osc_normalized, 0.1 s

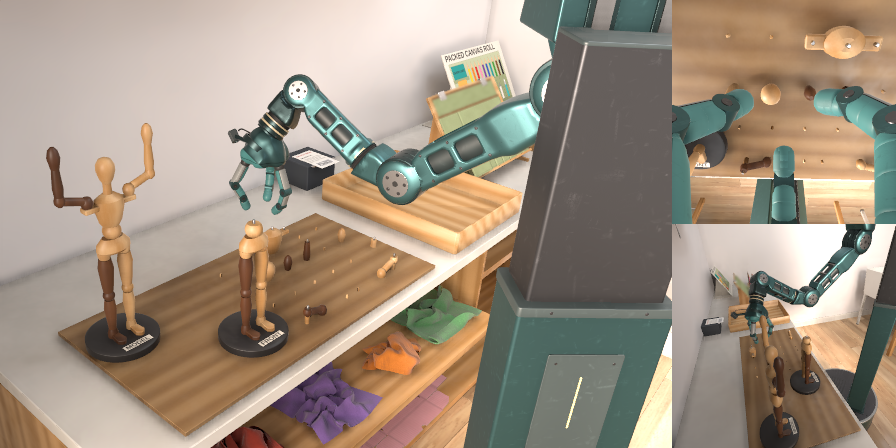R 345 485 178, 1 3 -100, 30 -95 -2, 53, tips 0 -35 152, 30 17 153, -30 18 152. Base. Camera -921 451 785, 88 -9 -46, -7 -100 6

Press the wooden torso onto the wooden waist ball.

[0.117, -0.022, -0.099, -0.009, 0.007, -0.012, 0.27, 0.000, 0.000, 0.000, 0.000, 0.000, 0.000, 0.000, 0.000, 0.000, 0.000, 0.000, 0.000]
